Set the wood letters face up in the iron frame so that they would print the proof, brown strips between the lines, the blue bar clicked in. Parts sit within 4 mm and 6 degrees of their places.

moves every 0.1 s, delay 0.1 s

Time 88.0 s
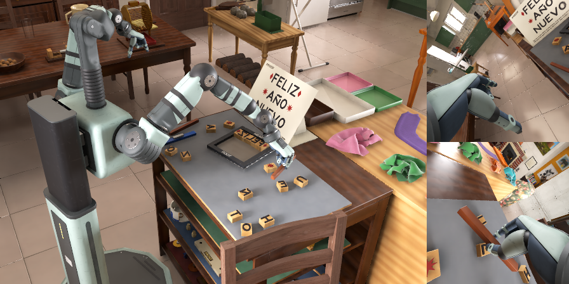C533 R559752592500600499585500448004t514526604i514549606m506537553r492536547e486660586 L415693716500600500429500430060t513511603i513412604m505463562r492466555e382633634

R470499551500464501500
R469500552501464501500
R467500553501464500500
R466499553501464500500
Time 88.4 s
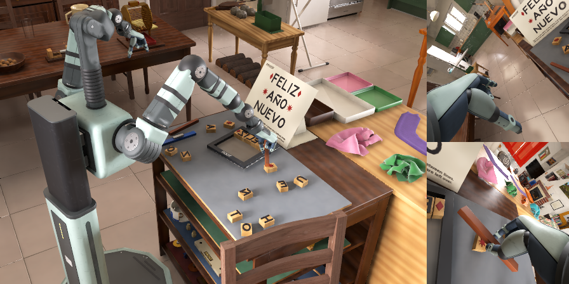C533 R546752615500600500600500499004t514526604i514549606m506537553r492536547e477654589 L415693716500600500429500430060t513511603i513412604m505463562r492466555e382633634

R467499553500465500500
R469500549500467500500
R473502544500470500500
R478505537501475501500
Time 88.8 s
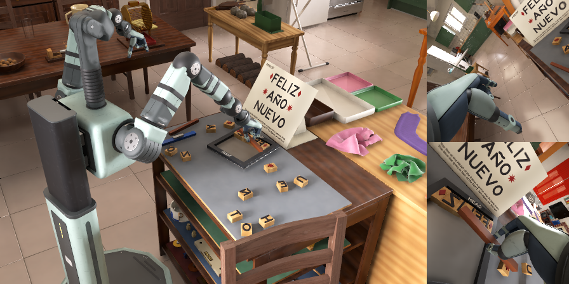C533 R534752634500600499591500542004t514526604i514549606m506537553r492536547e473653592 L415693716500600500429500430060t513511603i513412604m505463562r492466555e382633634

R482508530501481501500
R488509520501487500500
R493509511500492500500
R497510504
